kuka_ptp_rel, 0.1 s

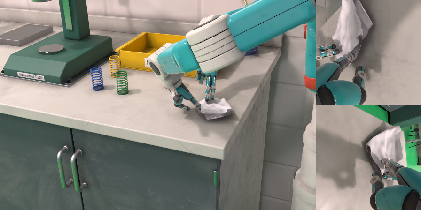R joints 50 31 -70 89 75 -62 -76, 325 -37 868, 31 -4 -95, -44 88 -17, 34, tips 21 55 59, 18 95 64, 3 102 67, -7 24 39, -14 25 36. L joints 67 38 -94 78 99 -51 -102, 354 99 858, 38 2 -92, 55 79 25, 34, tips 20 -55 59, 18 -96 63, 3 -103 65, -6 -25 39, -14 -25 36. Torso joints 429. Camera 6 912 1324, 39 -80 -45, -91 -42 -4

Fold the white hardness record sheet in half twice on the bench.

R: PTP_REL {A1 -0.99, A2 1.64, A3 -0.09, A4 2.22, A5 -0.54, A6 0.49, A7 0.63}
R: GRIP(33.3)
L: PTP_REL {A1 0.00, A2 -0.02, A3 0.01, A4 -0.06, A5 0.04, A6 -0.02, A7 -0.05}
L: GRIP(17.8)
L: SET_index({index_x 0.0, index_y 1.6, index_z 1.3})
L: SET_middle({middle_x 0.7, middle_y -1.8, middle_z -2.0})
